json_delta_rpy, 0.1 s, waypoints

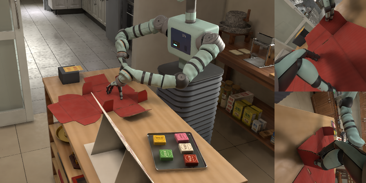R 456 -125 68, 46 1 -89, 0 100 1, 0, tips 14 35 104, 18 44 105, 5 45 105. L 557 -13 13, 2 -3 -100, -26 96 -3, 81, tips 13 11 103, 18 -89 104, 4 -90 105. Base. Camera 1390 1385 877, -51 -73 -46, -83 56 5

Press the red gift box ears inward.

{"right": {"position": {"x": 20.1, "y": -0.5, "z": 4.9}, "rotation": {"roll": -0.3, "pitch": 3.7, "yaw": 0.0}, "thumb": {"thumb_x": 4.4, "thumb_y": 32.0, "thumb_z": -20.5}, "index": {"index_x": -2.3, "index_y": -21.0, "index_z": -12.0}, "middle": {"middle_x": -0.9, "middle_y": -12.3, "middle_z": -6.9}}, "left": {"position": {"x": -0.2, "y": 0.5, "z": -9.0}, "rotation": {"roll": 1.7, "pitch": 1.0, "yaw": 0.0}, "thumb": {"thumb_x": 1.4, "thumb_y": -3.7, "thumb_z": 0.4}, "index": {"index_x": -0.6, "index_y": 0.4, "index_z": 0.2}, "middle": {"middle_x": -0.1, "middle_y": -0.4, "middle_z": 1.3}}, "base": {"forward": 0.0, "left": 0.2, "turn_left": 0.0}}
